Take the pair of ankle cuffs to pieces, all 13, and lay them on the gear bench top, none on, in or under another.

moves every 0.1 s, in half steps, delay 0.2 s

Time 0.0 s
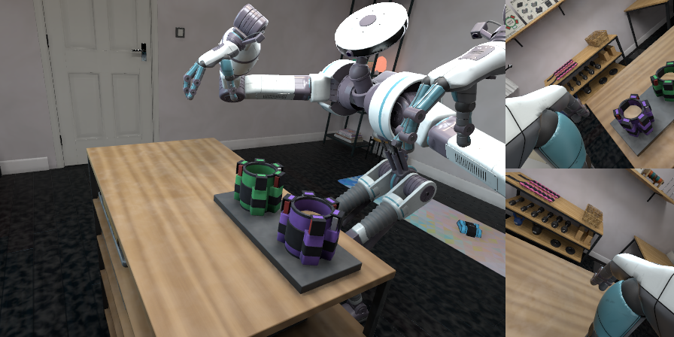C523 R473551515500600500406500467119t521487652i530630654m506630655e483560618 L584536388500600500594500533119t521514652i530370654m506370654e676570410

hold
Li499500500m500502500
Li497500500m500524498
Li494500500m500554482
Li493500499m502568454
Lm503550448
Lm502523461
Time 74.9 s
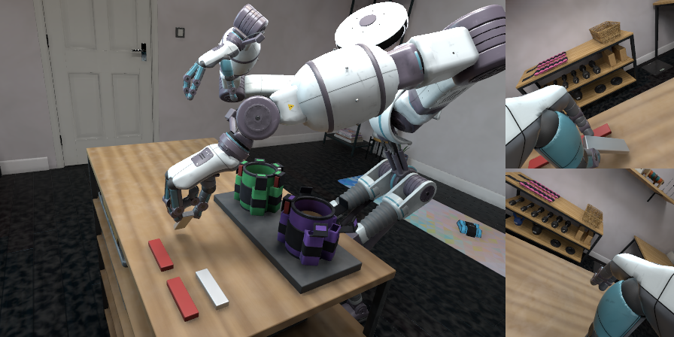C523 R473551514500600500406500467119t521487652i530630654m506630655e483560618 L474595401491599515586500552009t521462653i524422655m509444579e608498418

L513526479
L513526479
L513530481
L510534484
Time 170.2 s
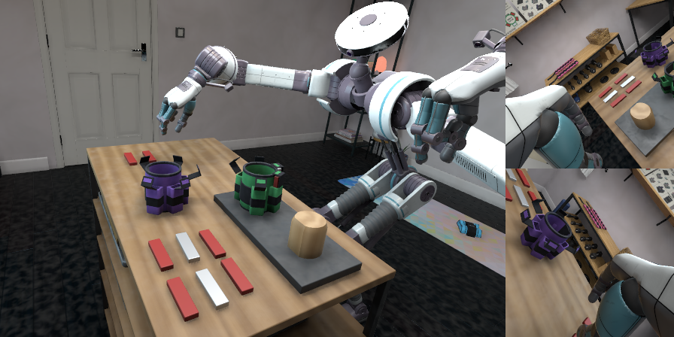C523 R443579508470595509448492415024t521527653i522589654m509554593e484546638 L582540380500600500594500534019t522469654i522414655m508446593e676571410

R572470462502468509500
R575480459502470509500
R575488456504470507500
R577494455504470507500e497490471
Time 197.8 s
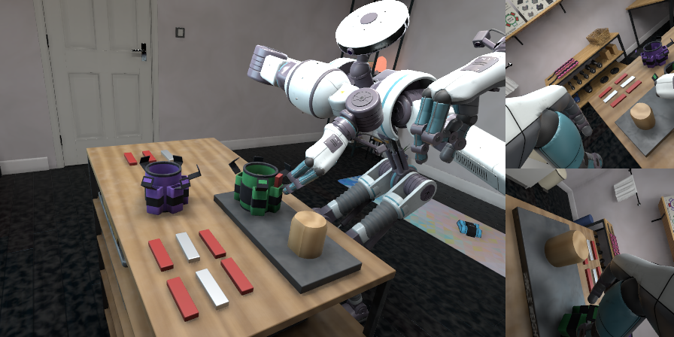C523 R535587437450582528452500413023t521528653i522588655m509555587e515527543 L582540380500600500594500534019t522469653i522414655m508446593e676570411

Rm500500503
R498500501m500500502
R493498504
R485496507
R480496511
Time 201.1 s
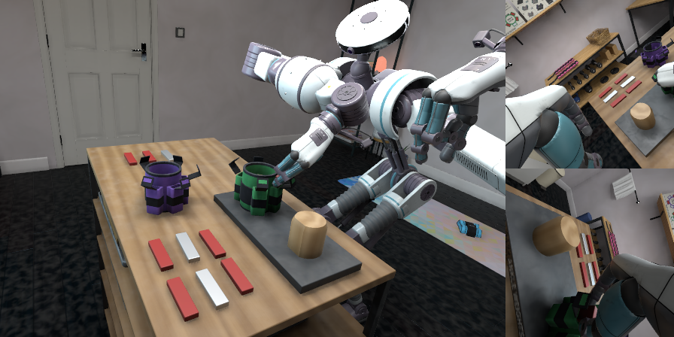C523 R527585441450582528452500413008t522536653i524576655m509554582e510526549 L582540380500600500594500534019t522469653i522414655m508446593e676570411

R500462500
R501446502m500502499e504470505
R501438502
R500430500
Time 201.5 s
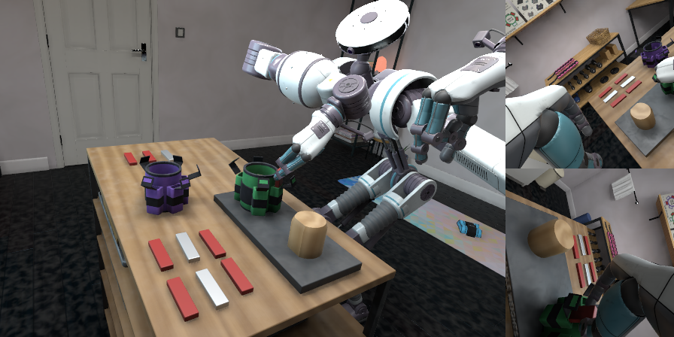C523 R527578441450582528452500412009t521536653i524576655m509555579e511522550 L582540380500600500594500534019t522469653i522414655m508446593e676570411

R498434501e507466505
R497432503
R495436507499502498500e510448515
R482450520496504495500e500442531
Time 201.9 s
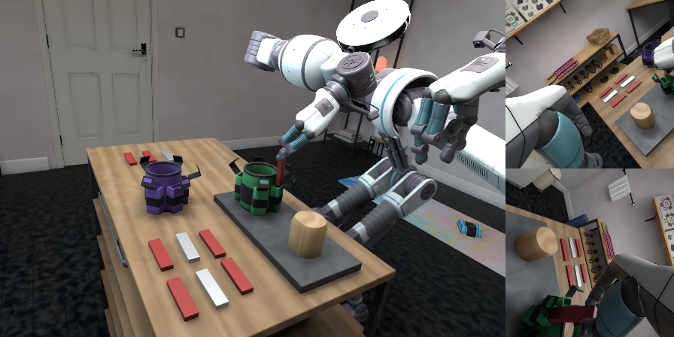C523 R527564441450582528452500413009t521536653i524576655m509556578e512515551 L582540380500600500594500534019t522469653i522414655m508446593e677570411

R469462538494506492500
R453474557490508490500e458486568
R442492571489510486500t504523493
R434496575489512486500
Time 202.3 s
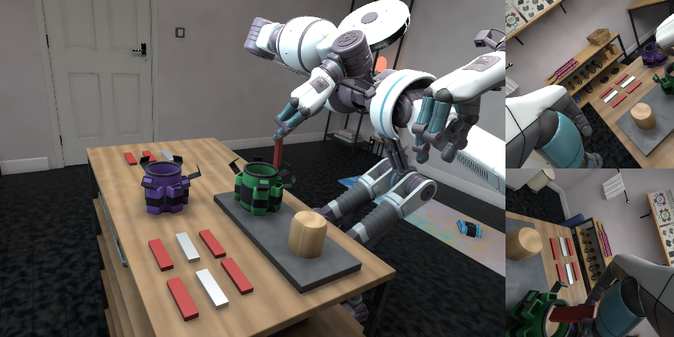C523 R521556448455585526448498414009t521536653i524576655m509556578e508507561 L582540380500600500594500534019t522469653i522414655m508446593e676570411

R434498575487514485500e446520591
R437500575487514485500
R436498576487514485500
R434500580489512486500e459526601
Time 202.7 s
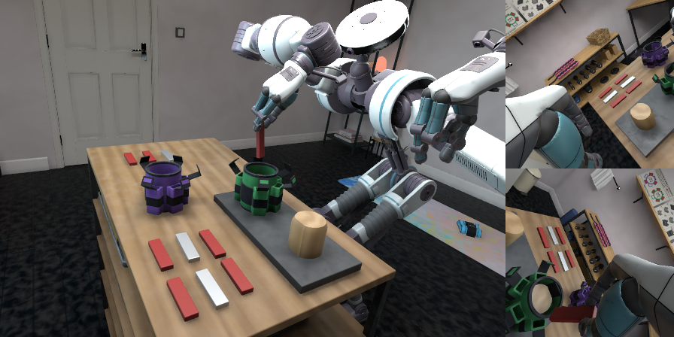C523 R508556464466592521440496420009t522536653i524576655m509556578e496512580 L582540380500600500594500534019t522469653i522414655m508446593e676570411

R432500581489512486500
R434498580487512485500e470526605
R435496579486514486500e470544599
R435498579487512487500
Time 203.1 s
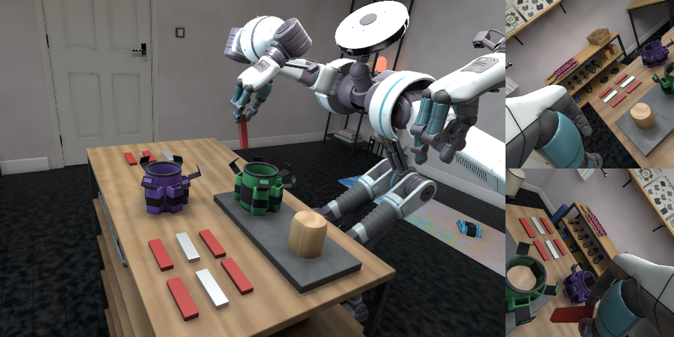C523 R495556480477596514433495426009t522536653i524576655m509556578e488518602 L582540380500600500594500534019t522469654i522414655m508446593e676571410

R434500577489512486500
R434508577489512483500
R437504575487512485500e493534596
R442510574488512489500
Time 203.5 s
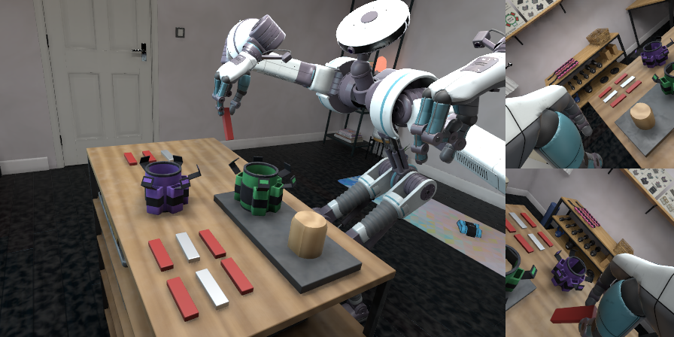C523 R482557497488599506426495432009t522536653i524576655m509556578e485528622 L582540380500600500594500534019t522469653i522414655m508446593e676570411

R443522573490510490500
R445530566491508489500e506540583
R448548566491508489500
R451554563492508491500
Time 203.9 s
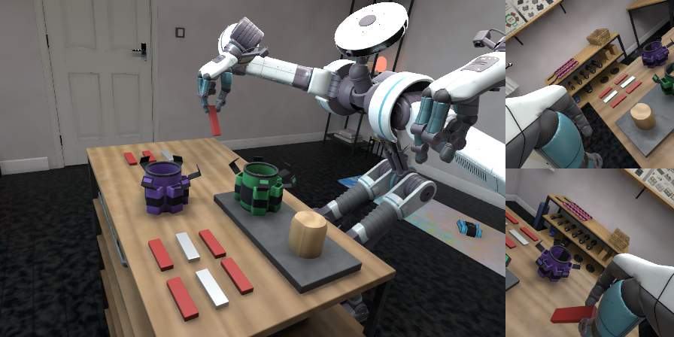C523 R470561511496600499421496438009t522536653i524576655m509556578e485536641 L582540380500600500594500534019t522469653i522414655m508446593e676571410

R450560565492508491500e514546577
R447552564491508492500
R446550567491508492500
R448550566491508492500e525536568
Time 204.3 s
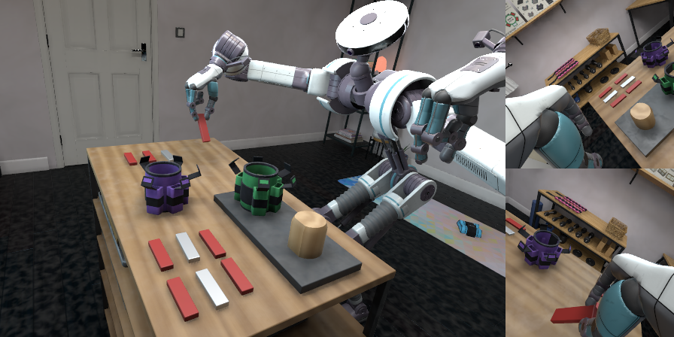C523 R460573524503600493418498443009t522536653i524576655m509556578e488546657 L582540380500600500594500534019t522469653i522414655m508446593e676571410

R447554562492508491500
R455556552494506492500
R466560541495504494500
R479554525e513522528
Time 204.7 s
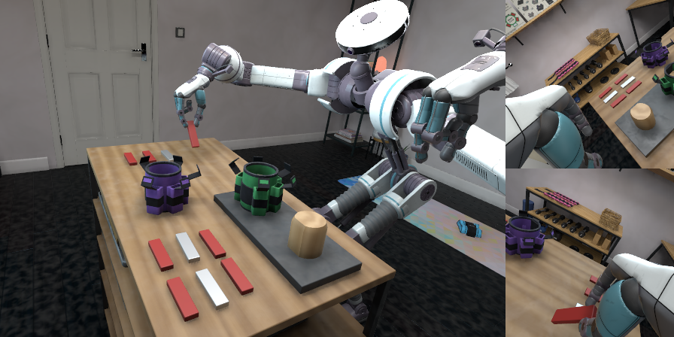C523 R450584537508599487415500447009t522536653i524576655m509556578e493553669 L582540380500600500594500534019t522469654i522414655m508446593e676570411

R490548513
R496540511
R495536512
R490530519
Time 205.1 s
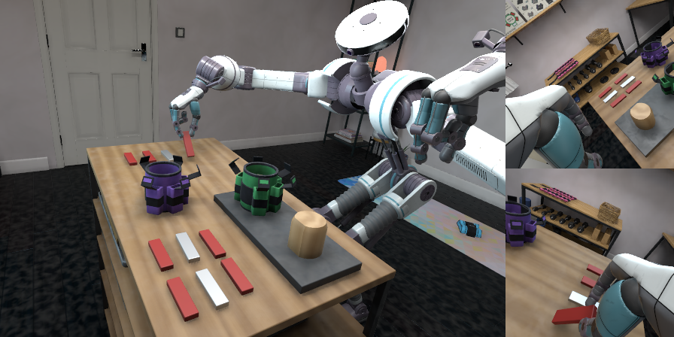C523 R447594541509599486415500448009t522536653i524576655m509556578e495557673 L582540380500600500594500534019t522469653i522414655m508446593e676570410

R488526523
R488524523
R488528520
R488532517
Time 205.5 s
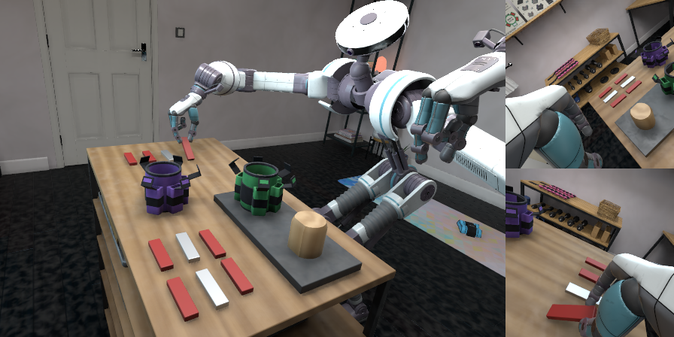C523 R445601545509599485415500448009t522536653i524576655m509556578e497561677 L582540380500600500594500534019t522469653i522414655m508446593e676570410

R490534516e507506512
R492532512
R493530511
R496524508
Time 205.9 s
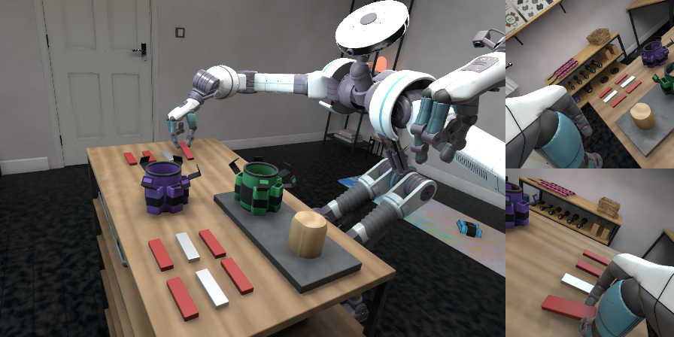C523 R442607548509598485415500448009t522537653i524576654m509556578e499563679 L582540380500600500594500534019t522469653i522414655m508446593e676570410

R497516505
R498506501
hold
R500502500
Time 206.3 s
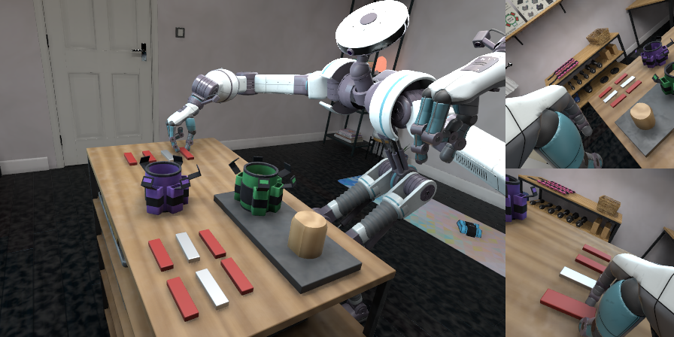C523 R442611550509598485415500448008t522537653i524576654m509556578e499564680 L582540380500600500594500534019t522469653i522414655m508446593e676570410

hold
Rt503517495i502484495
Rt501506499i501494499
Rt500499500i500501500
hold
Rt500499500
